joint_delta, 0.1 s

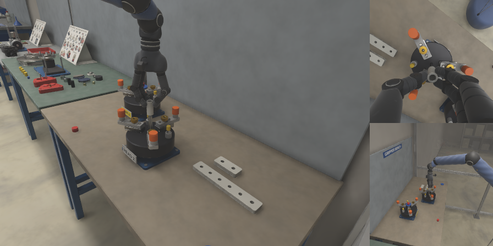R joints 134 22 119 77 52 49 80, 649 -875 217, -1 1 -100, 9 100 1, 13, tips 0 -19 177, 15 17 178, -15 15 178. Torso joints 574. Base. Camera -48 -1140 540, 86 17 -48, 22 -97 5

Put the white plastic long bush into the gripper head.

R495500501501498494498487t500506498i500495498m500495499 B500500500
